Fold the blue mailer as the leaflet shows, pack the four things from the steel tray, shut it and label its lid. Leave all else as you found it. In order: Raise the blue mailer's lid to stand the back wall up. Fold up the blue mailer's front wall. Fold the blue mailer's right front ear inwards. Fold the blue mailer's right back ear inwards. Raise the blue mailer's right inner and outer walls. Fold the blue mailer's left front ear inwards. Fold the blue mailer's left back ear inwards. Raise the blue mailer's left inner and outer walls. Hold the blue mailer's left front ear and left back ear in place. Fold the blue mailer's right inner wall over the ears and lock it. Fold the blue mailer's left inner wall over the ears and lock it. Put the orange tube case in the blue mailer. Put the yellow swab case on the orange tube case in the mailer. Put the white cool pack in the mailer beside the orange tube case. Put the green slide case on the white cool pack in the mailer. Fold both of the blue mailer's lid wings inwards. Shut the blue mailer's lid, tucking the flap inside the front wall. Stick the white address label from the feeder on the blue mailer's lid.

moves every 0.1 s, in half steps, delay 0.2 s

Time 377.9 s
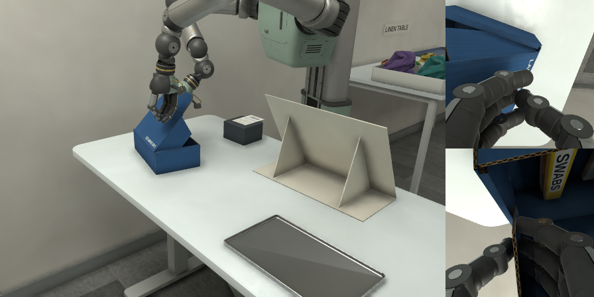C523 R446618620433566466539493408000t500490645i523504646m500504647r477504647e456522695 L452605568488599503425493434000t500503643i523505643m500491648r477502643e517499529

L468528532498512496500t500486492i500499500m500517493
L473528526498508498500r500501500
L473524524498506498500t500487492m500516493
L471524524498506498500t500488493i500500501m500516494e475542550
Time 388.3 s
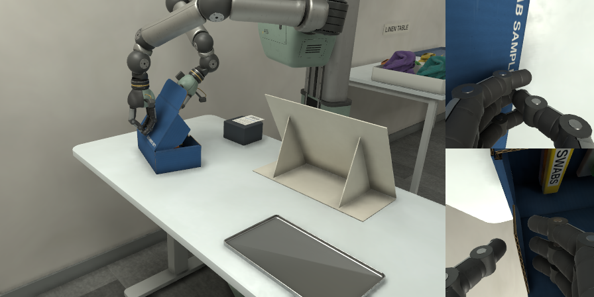C523 R452612624433566466540492408025t500476645i523518646m500519647r477521646e457523698 L435622585500600500413500452000t500501643i523502644m500490649r477500644e499516560

R494490536502504508500e501496514 Lt500493497
R486492541502504508500t500501500 Lt500490495i500502500m500515494r500502499
R483496545500506508500r500498499 Lt500489494i500502500
R486490539504504502500r500497499 Lt500492495i500500501m500513494r500500499
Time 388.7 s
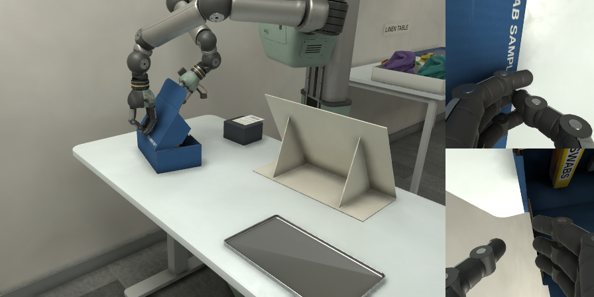C523 R451609632430563467538495408026t500477645i523521647m500521647r477523647e457523700 L435622584500600500413501451000t500501643i523503643m500490649r477501644e499516560

R493476520511496487500 Lt500496498i500497501m500512495r500497501
R498464504515490475500
R500460498516490471500 Lt500493496i500500499m500514494r500500501
R500462498518490471500 Lt500491495r500502499
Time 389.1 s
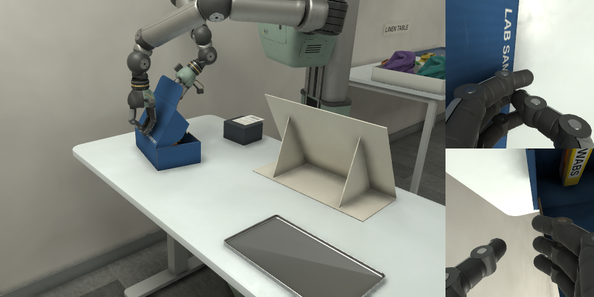C523 R447607639433568471538498408026t500477645i523521647m500521647r477521647e459516711 L435622585500600500413500452000t500501642i523502644m500490649r477501644e499516560

R498464500518490471500 Li500502499
R498464502516490471500 Lt500491495m500515494
R496464502516490473500 Lt500490495i500501500
R498470500513492477500
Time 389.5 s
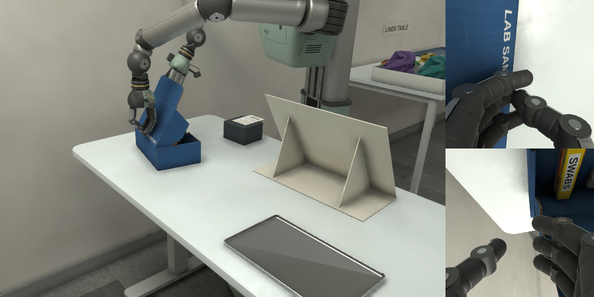C523 R447599639452584476545501411026t500477645i523521647m500521647r477521647e463504718 L435622584500600500413500451000t500500642i523503643m500490649r477501643e499516560

R500484500507496488500 Lt500492495
R502494500 Lt500494497i500499501m500514495r500499501
Lt500495497
Lt500494497
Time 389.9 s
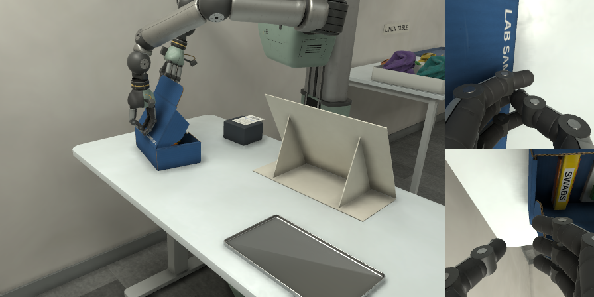C523 R446594639464591481550502413026t500477645i523521647m500521647r477521647e466499720 L435622585500600500413500452000t500500642i523504643m500489649r477502643e499516560

Lt500497498i500498501m500512495r500498501
hold
R504500496 Lt500497498m500511495
Lt500493497i500500499m500513495r500500499
Lt500491495i500502499m500513494r500502499
Lt500490495m500514494
Li500502499r500502499
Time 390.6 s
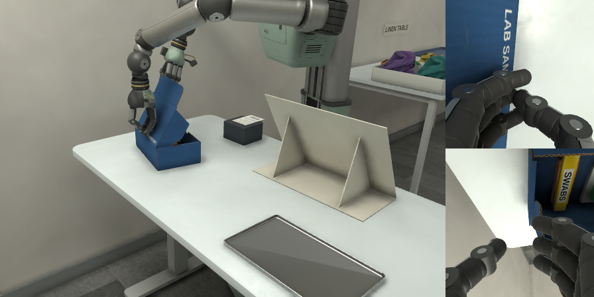C523 R447595639464591481550502413026t500477645i523521647m500521647r477521647e465499719 L435622585500600500413500452000t500502643i523501645m500490649r477499644e499516560

Li500501500r500501500
Lt500494496i500499500m500513494r500499500
Lt500494497
hold
Lt500490494i500502499m500516493r500502499
Lt500489494
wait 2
Lt500492496i500499501m500515494r500500501
Lt500493496r500499501
Lt500494497m500514494
Lt500496498i500498501m500513495r500498501
Lr500498501
Lt500497498i500498501r500498501
Lt500496498i500499500
Lt500495497
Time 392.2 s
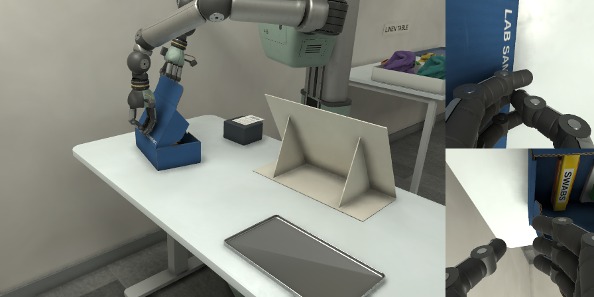C523 R447595639464591481550502413026t500477645i523521647m500521647r477521647e465499719 L435622585500600500413500452000t500501642i523502644m500489649r477500644e499516560

Lt500494497m500513495r500500499
Lt500493496i500501499m500514494r500501499
Lt500492496
Lt500490494i500502499m500515493r500502499
Lt500489494i500502499m500516493r500502499
Lt500490494
Lt500491495
Lm500516493
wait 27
R504498500
R515494509502496500500
R525490521502490500500
R529488524504486500500
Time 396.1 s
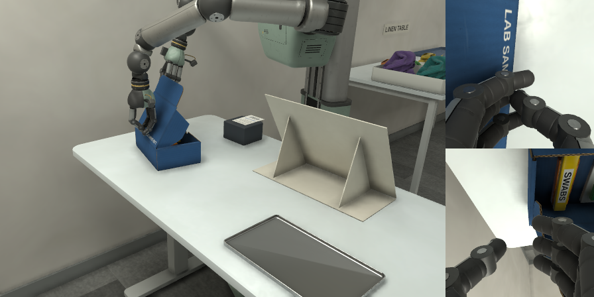C523 R447595639464592481550502413026t500477645i523521647m500521647r477521647e465499719 L435622585500600500413500452000t500499642i523504643m500489649r477502643e499516560

R529486520506484502500
R521480509508478502500
R514474497510472499500e508480506
R512468491510468499500
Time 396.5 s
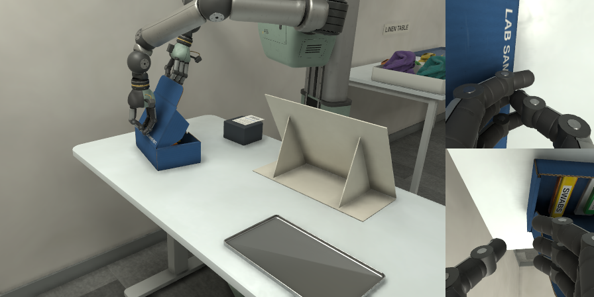C523 R452593644466592480558504419026t500477645i523521647m500521647r477521647e468499725 L435622585500600500413500452000t500499642i523504643m500489649r477502643e499516560

R512468491510468499500
R514470495512468499500
R514468495512466499500
R512472491510468499500
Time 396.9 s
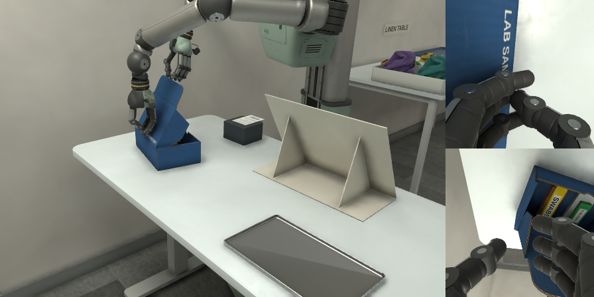C523 R455586643471594480577510437026t500477645i523521647m500521647r477521647e470495726 L435622585500600500413500451000t500499642i523504643m500489649r477502643e499516560

R511474487510468499500
R513478477510468501500
R514480469510468501500e496474462
R512482467512468499500
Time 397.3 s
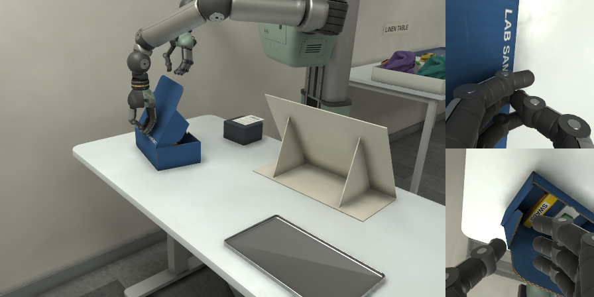C523 R457580641476595481590514460026t500477645i523521647m500521647r477521647e471491725 L435622585500600500413500452000t500499642i523504643m500489649r477502643e499516560

R508482467512468499500
R508480467510468499500
R510480467510468499500
R510482469510468501500
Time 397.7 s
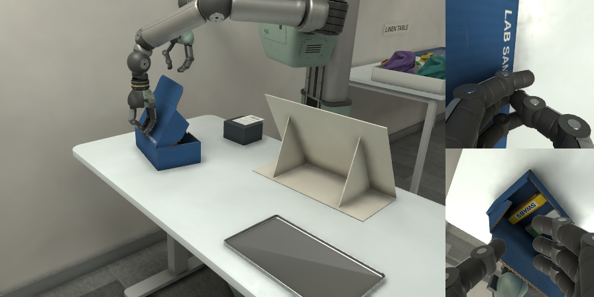C523 R459576634481597484597517485026t500477645i523521647m500521647r477521647e470486717 L435622584500600500413500452000t500499642i523504643m500489649r477502643e499516560

R510486465510466501500
R509492455510468499500
R505498444510468499500e494486430
R503500440510468499500
